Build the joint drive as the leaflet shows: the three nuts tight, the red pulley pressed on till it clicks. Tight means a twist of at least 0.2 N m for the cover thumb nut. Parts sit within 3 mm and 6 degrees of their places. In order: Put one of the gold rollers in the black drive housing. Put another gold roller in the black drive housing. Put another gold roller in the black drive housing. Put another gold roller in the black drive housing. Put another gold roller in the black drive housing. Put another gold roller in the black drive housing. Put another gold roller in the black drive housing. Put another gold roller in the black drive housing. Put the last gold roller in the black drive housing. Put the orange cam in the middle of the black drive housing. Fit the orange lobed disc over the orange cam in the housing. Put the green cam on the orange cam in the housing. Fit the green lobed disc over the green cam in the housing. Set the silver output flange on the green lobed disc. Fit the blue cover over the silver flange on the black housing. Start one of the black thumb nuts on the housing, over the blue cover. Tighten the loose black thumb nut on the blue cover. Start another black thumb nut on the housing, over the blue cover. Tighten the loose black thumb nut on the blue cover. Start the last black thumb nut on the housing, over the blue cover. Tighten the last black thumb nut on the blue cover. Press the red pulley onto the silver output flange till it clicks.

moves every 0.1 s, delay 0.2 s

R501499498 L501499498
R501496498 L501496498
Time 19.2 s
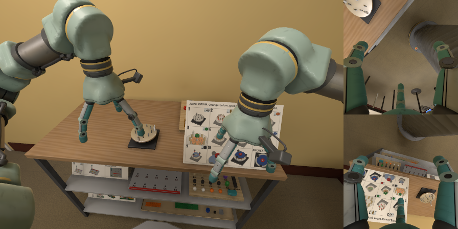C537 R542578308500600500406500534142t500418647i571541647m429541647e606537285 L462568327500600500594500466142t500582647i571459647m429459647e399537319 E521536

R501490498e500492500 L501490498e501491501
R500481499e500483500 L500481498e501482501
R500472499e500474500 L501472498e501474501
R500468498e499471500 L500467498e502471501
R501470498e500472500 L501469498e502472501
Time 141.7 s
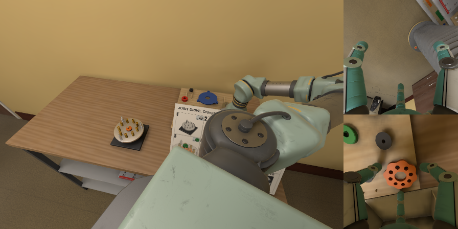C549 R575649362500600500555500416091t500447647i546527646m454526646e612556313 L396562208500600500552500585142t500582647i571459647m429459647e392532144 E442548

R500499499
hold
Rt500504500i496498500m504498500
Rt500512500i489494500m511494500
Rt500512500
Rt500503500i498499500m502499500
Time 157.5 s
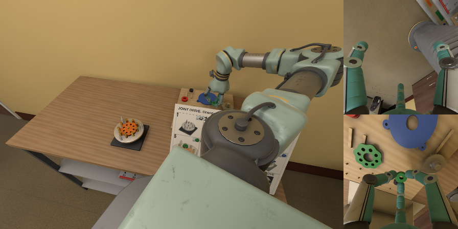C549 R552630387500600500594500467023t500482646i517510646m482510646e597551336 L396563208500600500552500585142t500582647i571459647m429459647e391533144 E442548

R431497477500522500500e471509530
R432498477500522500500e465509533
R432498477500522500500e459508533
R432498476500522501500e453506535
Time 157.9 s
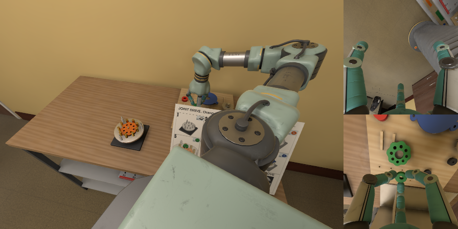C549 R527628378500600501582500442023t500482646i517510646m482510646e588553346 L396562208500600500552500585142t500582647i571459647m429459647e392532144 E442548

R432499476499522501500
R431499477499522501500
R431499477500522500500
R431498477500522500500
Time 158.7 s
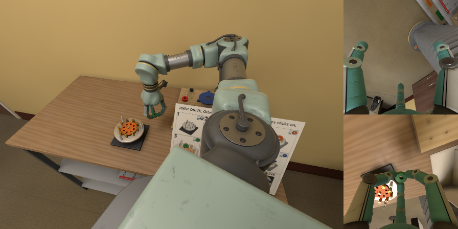C549 R476628361500600500538500408023t500482646i517510646m482510646e545556367 L397562208500600500552500585142t500582647i571459647m429459647e392532144 E442548

R446505482500522500500e442511502
R456510485500521501500
R471515489500518501500
R485517494500514501500
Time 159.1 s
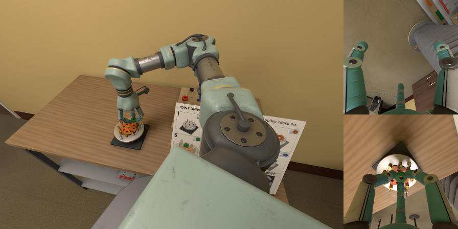C549 R455630355500600500511500401023t500482646i517510646m482510646e523559368 L397562208500600500552500585142t500582647i571459647m429459647e393532144 E442548

R495513497500509501500
hold
hold
hold
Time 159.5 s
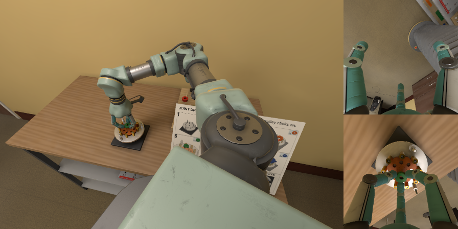C549 R451636353500600500498500400023t500482646i517510646m482510646e519563367 L397562208500600500552500585142t500582647i571459647m429459647e393532144 E442548

hold
hold
R501499500
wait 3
R501500500501500499500
R502501499
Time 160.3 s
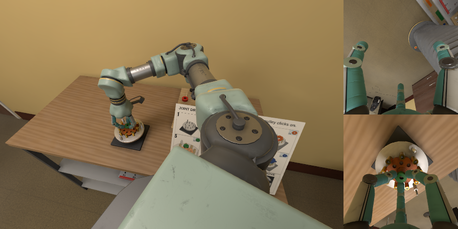C549 R451636353499600500498500400023t500482646i517510646m482510646e519563367 L397562208500600500552500585142t500582647i571459647m429459647e393532144 E442548

R501501499
R501501499
R501501500
R501502500
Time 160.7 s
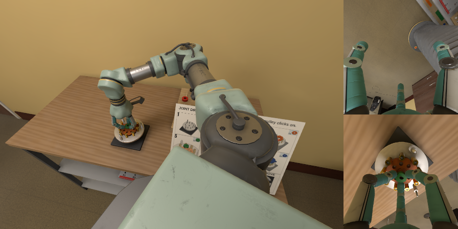C549 R451637353500600501498501400023t500482646i517510646m482510646e518564367 L397562208500600500552500585142t500582647i571459647m429459647e393532144 E442548

R501502499
R501502499
hold
hold
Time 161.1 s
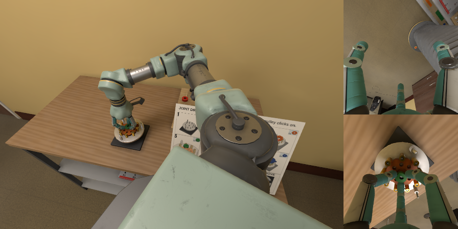C549 R451638353500600501498501400023t500482646i517510646m482510646e518564367 L397562208500600500552500585142t500582647i571459647m429459647e393532144 E442548

hold
R501501499
R501503499
R501503500
R501501500
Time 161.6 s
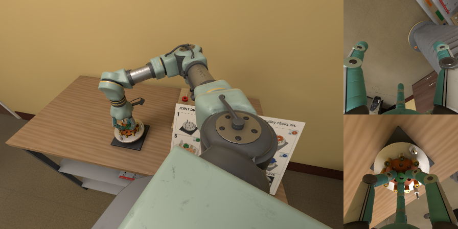C549 R451639353500600501498501400023t500482646i517510646m482510646e518565367 L397562208500600500552500585142t500582647i571459647m429459647e393532144 E442548

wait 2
Rt500502499i497498498m503498498
Rt500501500i499500500m501500500
Rt500498500i501501500m499501500
Rt500497500i502501500m498501500
Rt500496500i504502500m497502500
Rm497502500
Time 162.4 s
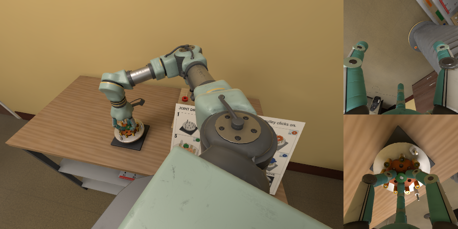C549 R451639353500600501498501400027t500480647i518511646m481511646e518565367 L397562208500600500552500585142t500582647i571459647m429459647e393532144 E442548

hold
Rt500498500m498501500
R501495499
R501489499t500499500
R501486499t500499500m501499500
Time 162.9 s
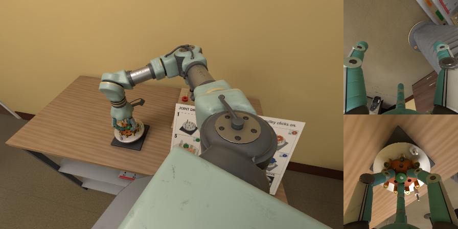C549 R451639353500600501498501400033t500476647i521512646m478513646e518565367 L397562208500600500552500585142t500582647i571459647m429459647e393532144 E442548

hold
hold
hold
hold
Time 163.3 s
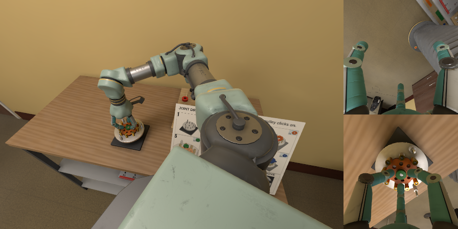C549 R451636353500600501498501400033t500475647i521512646m479513646e519563367 L397562208500600500552500585142t500582647i571459647m429459647e393532144 E442548

R502491500500497500500t500491500i508504500m492504500
R505484501500494500500t500483500i515509500m485509500
R516479504500490500500t500477500i521512500m479512500
R529481508500487500500t500480500i518511500m481511500
R543486514500485500500i512507500m488507500
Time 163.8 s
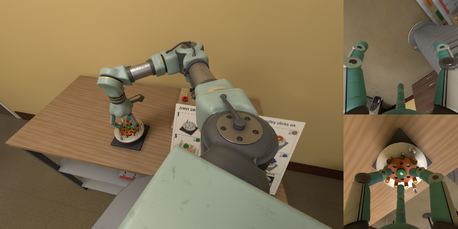C549 R452632353500600501503501400057t500463647i531518647m469518646e521561368 L397562208500600500552500585142t500582647i571459647m429459647e393532144 E442548

R554492517500484500500
R561496520499485500500
R565498521499485500500
R565498521500485500500
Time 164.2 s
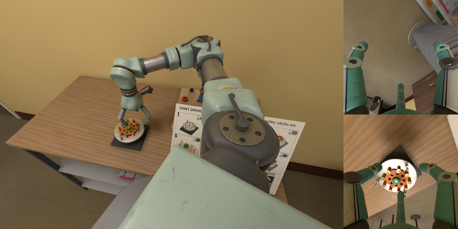C549 R468628359500600501522501402090t500447647i546527647m454526646e540557368 L397562208500600500552500585142t500582647i571459647m429459647e393532144 E442548

R566499520500485500500
R565498520500485499500
R565499521500484499500
R562498523502484501500
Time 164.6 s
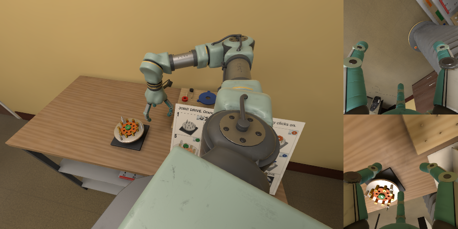C549 R492628367500600500540500408091t500447647i546527647m454527646e564555361 L397562208500600500552500585142t500582647i571459647m429459647e392532144 E442548

R559499524503485503500
R557499525503485504500e544499470 Le499501501
R555501526503485504500
R550508524504484504500
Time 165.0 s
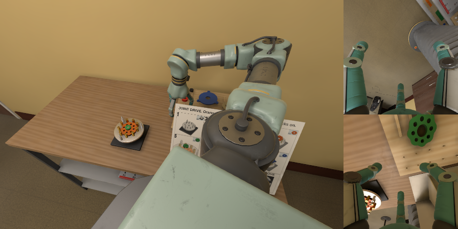C549 R514628376497600502557503418091t500447647i546527647m454527646e583554350 L397562208500600500552500585142t500582647i571459647m429459647e392532144 E442548

R542517521504484504500
R527525516505485504500
R513528511504487503500
R505525506504489502500
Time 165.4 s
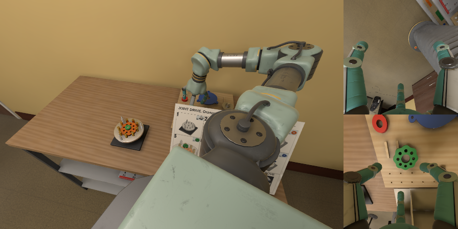C549 R531632386491600505572510431091t500447647i546527647m454527646e591554343 L396562208500600500552500585142t500582647i571459647m429459647e392533144 E442548

R501519502502492501500
R501510499
hold
hold
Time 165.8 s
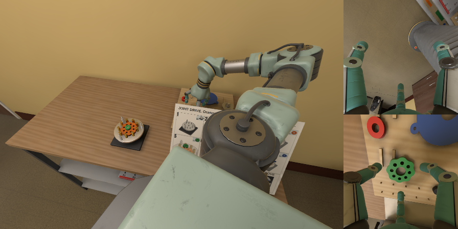C549 R533642388488599507580514442091t500447647i546527647m454527646e590554344 L396562208500600500552500585142t500582647i571459647m429459647e392532144 E442548

hold
hold
hold
hold
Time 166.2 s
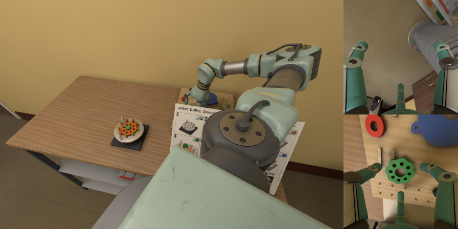C549 R533642388488599507580514442091t500447647i546527647m454527646e590554343 L396562208500600500552500585142t500582647i571459647m429459647e392532144 E442548

hold
R499498499
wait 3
R500505498
R499511499e496504503
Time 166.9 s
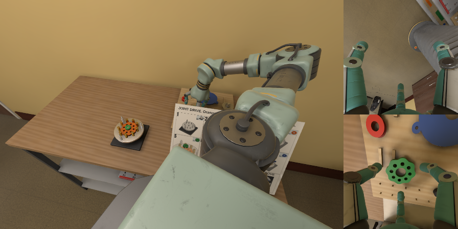C549 R533642388488599507580514442091t500447647i546527647m454527646e590554344 L397562208500600500552500585142t500582647i571459647m429459647e392532144 E442548

R499513499e495507504
R499509500e496503504
R500506500e495502504
R500504499
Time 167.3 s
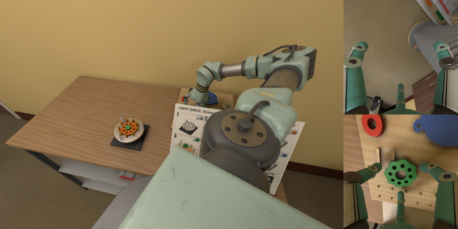C549 R532646388488599507580514442091t500447647i546527647m454527646e589556345 L397562208500600500552500585142t500582647i571459647m429459647e392532144 E442548

hold
R500500498
hold
hold
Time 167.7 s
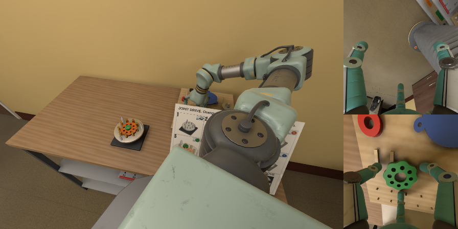C549 R532648388488599507580514442091t500447647i546527647m454527646e588556345 L397562208500600500552500585142t500582647i571459647m429459647e392533144 E442548

Rt500508500i493496500m507496500
Rt500512500i490494500m511494500
Rt500512500i490494500m510494500
Rt500501500i498499500m502499500
Rt500503499i494497499m505497499
Rt500504499
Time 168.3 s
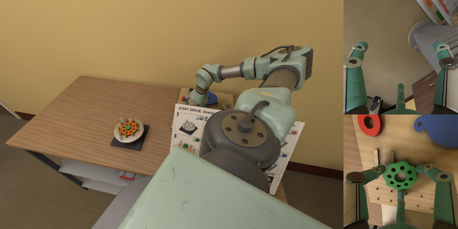C549 R532648388488599507580514442073t500456647i539523647m462522647e588556345 L397562208500600500552500585142t500582647i571459647m429459647e392533144 E442548

R500495499t500505499i494496499m506496499
R500490499
R500482499501491498500
R499474498502477496500
R493466496502463494500
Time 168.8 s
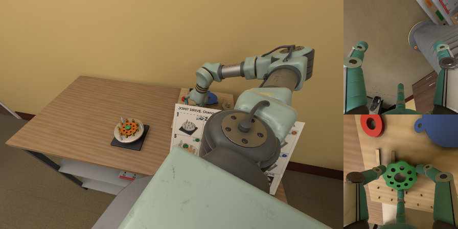C549 R532645388488599507582514444072t500457646i538522647m462522646e589556345 L397562208500600500552500585142t500582647i571459647m429459647e392533144 E442548

R484461492502455494500
R471463487501452494500
R459471482501452494500e479500519
R449482478501451494500
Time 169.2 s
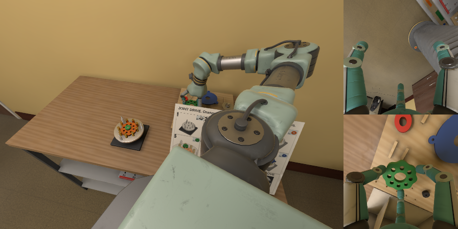C549 R527633386492600505599508493071t500457646i538522647m462522646e587552346 L396562208500600500552500585142t500582647i571459647m429459647e392533144 E442548

R445491476500451495500
R444497475499451495500
R444499475499452496500
R443499475499452497500
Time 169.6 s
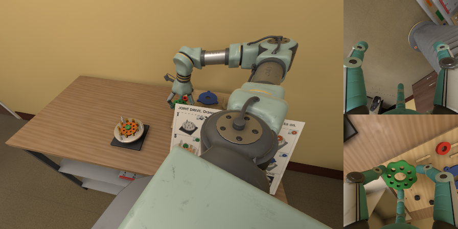C549 R508628378498600502584501554071t500457646i538522647m462522646e575554355 L397562208500600500552500585142t500582647i571459647m429459647e392532144 E442548

R444498475499452498500
R444498475500451499500
R444498475500451500500e445504517
R444499475500451501500e442501514
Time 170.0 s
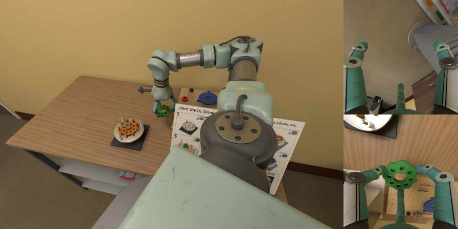C549 R487628369501600500537499593071t500457646i538522647m462522646e556557364 L397562208500600500552500585142t500582647i571459647m429459647e392532144 E442548

R444498475500452501500
R446499476500452500500
R449500477500451500500
R456504480500452500500
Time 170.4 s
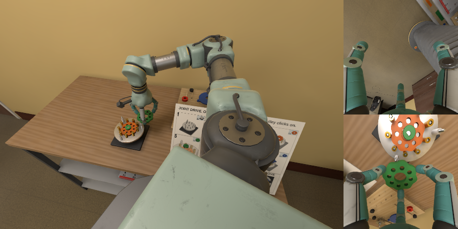C549 R466628359500600500475500597071t500457646i538522647m462522646e535558368 L397562208500600500552500585142t500582647i571459647m429459647e392532144 E442548

R464507483500454501500
R475510488500461500500
R486512493500470500500
R495510497500480500500
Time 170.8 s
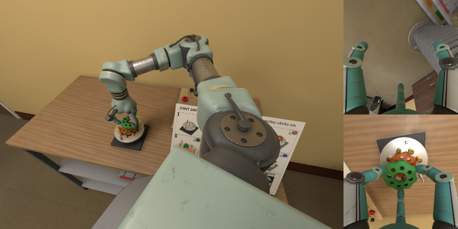C549 R452631353500600500426500567071t500457646i538522647m462522646e519558368 L397562208500600500552500585142t500582647i571459647m429459647e393532144 E442548

hold
hold
hold
hold
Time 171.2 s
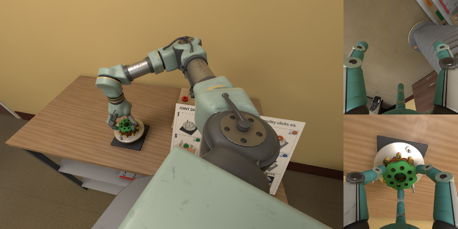C549 R450634353500600500415500553071t500457646i538522647m462522646e517558367 L397562208500600500552500585142t500582647i571459647m429459647e392532144 E442548

hold
hold
R502499500
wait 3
R501500500
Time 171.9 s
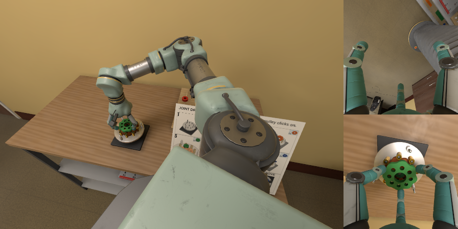C549 R450634353500600500415500553071t500457646i538522647m462522646e517559368 L397562208500600500552500585142t500582647i571459647m429459647e393532144 E442548

R501501500
R501502500
R501502500m505495499
R501503499
R501503499
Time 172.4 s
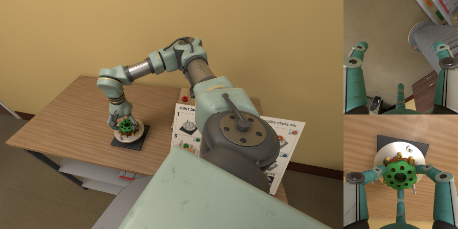C549 R451635353500600500415500553071t500456646i538522647m462522646e517559368 L397562208500600500552500585142t500582647i571459647m429459647e393532144 E442548

hold
hold
hold
R501503499
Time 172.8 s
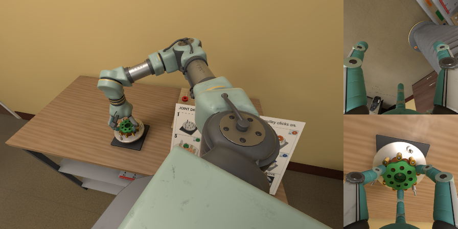C549 R451636353500600500415500553071t500456646i538522646m462521646e517560367 L397562208500600500552500585142t500582647i571459647m429459647e393532144 E442548

R501506499
R501507500
R501505500
hold
hold
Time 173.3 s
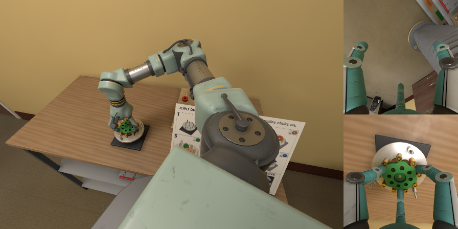C549 R451639353500600500415500553071t500456646i538522646m462521646e517561367 L397562208500600500552500585142t500582647i571459647m429459647e393532144 E442548

hold
Rt500502500i498498500m503498500
Rt500499500i500500501m501500500
Rt500499500i501501500m499501500
Rt500497500i502501500m497501500
R501499499t500496500i503502500m496502500
Rt500495500i505503500m495503500
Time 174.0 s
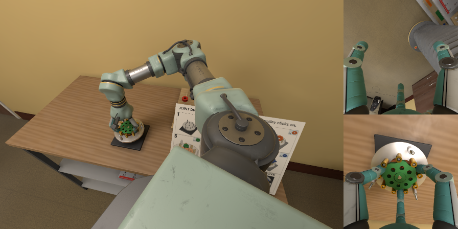C549 R451639353500600500415500553075t500454647i539523647m461522646e517561367 L397562208500600500552500585142t500582647i571459647m429459647e393532144 E442548

hold
hold
Rm499501500
hold
R501495499
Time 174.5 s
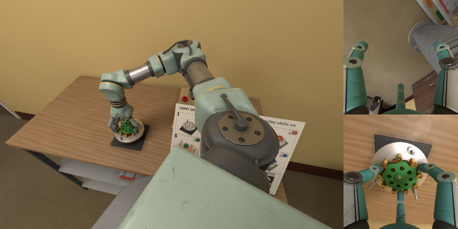C549 R451639353500600500415500553085t500449647i544525647m456525646e517561367 L397562208500600500552500585142t500582647i571459647m429459647e393532144 E442548

R501489499
R501486500
hold
R501496499
hold
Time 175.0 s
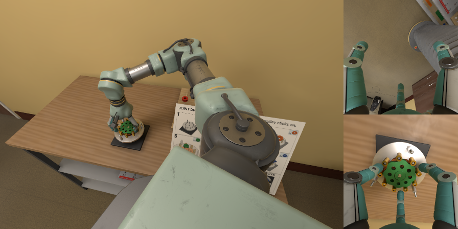C549 R451636353500600501415500553085t500449647i544526647m456525646e517559368 L397562208500600500552500585142t500582647i571459647m429459647e393532144 E442548

hold
R502490500500504500500t500508500i493496500m508496500
R506482501500509500500t500512500i490494500m511494500
R518478505500515501500t500512500i490494500m511494500
R533482509500519500500t500512500i489494500m510494500
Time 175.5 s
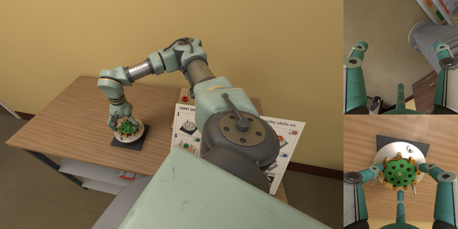C549 R451634353500600500417500555077t500454647i541524647m460523647e518558368 L397562208500600500552500585142t500582647i571459647m429459647e393532144 E442548

R549487515500521500500t500511500i489494500m510494500
R560492519500522500500t500503499i495497499m504498499
R568496521500522500500t500510497i487492496m513493496
R571499522500522500500t500502500i498499500m502499500
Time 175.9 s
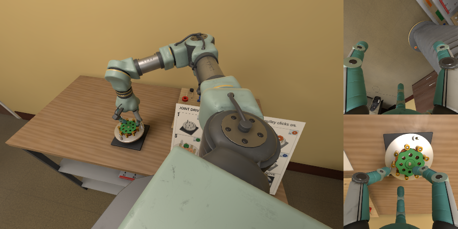C549 R464628357500600501432500574048t500469647i528516647m472516647e536556368 L397562208500600500552500585142t500582647i571459647m429459647e393532144 E442548

R572499522500522500500t500509498i490494496m510494497
R572499522500522500500t500498502i503502502m497502502
R573498522500522500500t500498501
R573499522500521499500m495503502
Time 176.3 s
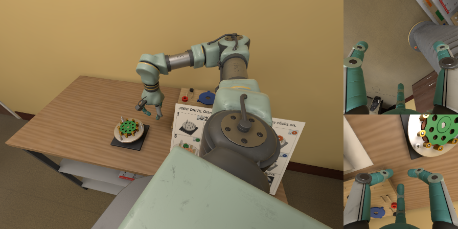C549 R489628366499600500456499590031t500475645i520511644m480511644e562555362 L397562208500600500552500585142t500582647i571459647m429459647e392532144 E442548

R573499522500521499500
R572499522500522500500e547497468
R572498522500522500500e543498467
R572498522500522500500e537499468
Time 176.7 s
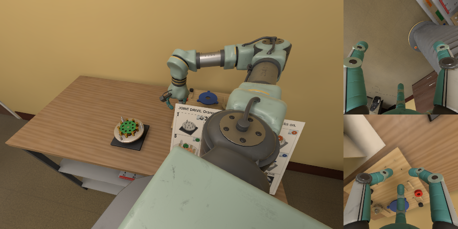C549 R516628375500600500482500598041t500472646i525514647m476514646e583554350 L397562208500600500552500585142t500582647i571459647m429459647e392532144 E442548

R572498522500522499500e531499470
R572499522500522499500e526499473
R572499521500522500500e521500476
R572499521501522500500e518500479
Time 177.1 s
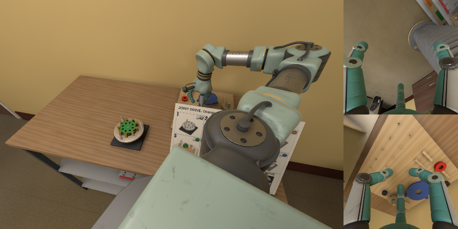C549 R542628384500600500511500599041t500472646i525514647m475514646e596553338 L396562208500600500552500585142t500582647i571459647m429459647e392532144 E442548

R568501520501522500500e512501485
R562504519501521499500e505504491
R550511515500521499500
R538516511500519499500
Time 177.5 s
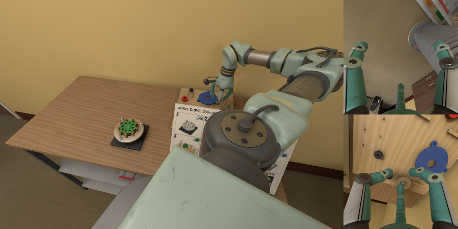C549 R568628392499600500539500592041t500472646i525514647m475514646e601554331 L396562208500600500552500585142t500582647i571459647m429459647e392532144 E442548

R522519506501516499500
R510517502501511500500
R503510500501506500500
hold
